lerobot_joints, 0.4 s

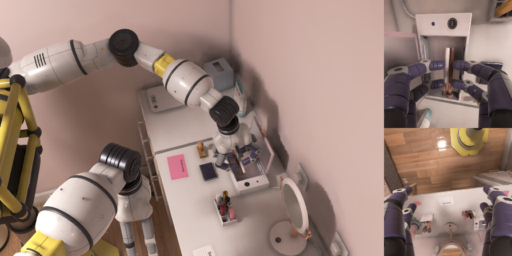R joints 141 43 -121 115 -55 83 146, 550 -290 1087, 0 0 -100, -7 100 0, 202, tips 29 -117 235, 29 116 235, -29 116 235, -29 -116 235. L joints 100 10 -113 60 100 -71 59, 927 117 811, 17 3 -98, -97 -18 -18, 17, tips 29 23 210, 29 -20 210, -29 -21 209, -29 21 210. Torso joints 551. Camera 736 -968 2301, 0 66 -75, 99 -9 -7
{"right_j1.pos": 140.8, "right_j2.pos": 43.0, "right_j3.pos": -121.1, "right_j4.pos": 114.9, "right_j5.pos": -55.2, "right_j6.pos": 82.8, "right_j7.pos": 145.8, "right_grip.pos": 100, "right_thumb_x.pos": 29.5, "right_thumb_y.pos": -116.7, "right_thumb_z.pos": 234.6, "right_index_x.pos": 29.5, "right_index_y.pos": 116.4, "right_index_z.pos": 234.7, "right_middle_x.pos": -29.5, "right_middle_y.pos": 116.4, "right_middle_z.pos": 234.7, "right_ring_x.pos": -29.5, "right_ring_y.pos": -116.4, "right_ring_z.pos": 234.7, "left_j1.pos": 99.7, "left_j2.pos": 10.4, "left_j3.pos": -112.8, "left_j4.pos": 60.5, "left_j5.pos": 100.1, "left_j6.pos": -71.4, "left_j7.pos": 58.7, "left_grip.pos": 9, "left_thumb_x.pos": 29.5, "left_thumb_y.pos": 23.4, "left_thumb_z.pos": 209.9, "left_index_x.pos": 29.5, "left_index_y.pos": -19.7, "left_index_z.pos": 209.7, "left_middle_x.pos": -29.5, "left_middle_y.pos": -21.4, "left_middle_z.pos": 209.4, "left_ring_x.pos": -29.5, "left_ring_y.pos": 21.2, "left_ring_z.pos": 210.0, "t1.pos": 550.9}

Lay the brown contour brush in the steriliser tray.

{"right_j1.pos": 140.8, "right_j2.pos": 43.0, "right_j3.pos": -121.1, "right_j4.pos": 114.8, "right_j5.pos": -55.2, "right_j6.pos": 82.8, "right_j7.pos": 145.8, "right_grip.pos": 100, "right_thumb_x.pos": 29.5, "right_thumb_y.pos": -116.6, "right_thumb_z.pos": 234.7, "right_index_x.pos": 29.5, "right_index_y.pos": 116.3, "right_index_z.pos": 234.7, "right_middle_x.pos": -29.5, "right_middle_y.pos": 116.3, "right_middle_z.pos": 234.7, "right_ring_x.pos": -29.5, "right_ring_y.pos": -116.3, "right_ring_z.pos": 234.7, "left_j1.pos": 99.5, "left_j2.pos": 10.4, "left_j3.pos": -112.8, "left_j4.pos": 60.5, "left_j5.pos": 99.9, "left_j6.pos": -71.2, "left_j7.pos": 58.8, "left_grip.pos": 1, "left_thumb_x.pos": 29.5, "left_thumb_y.pos": 22.2, "left_thumb_z.pos": 209.5, "left_index_x.pos": 29.5, "left_index_y.pos": -15.9, "left_index_z.pos": 208.4, "left_middle_x.pos": -29.5, "left_middle_y.pos": -17.0, "left_middle_z.pos": 207.0, "left_ring_x.pos": -29.5, "left_ring_y.pos": 16.6, "left_ring_z.pos": 207.5, "t1.pos": 550.9}
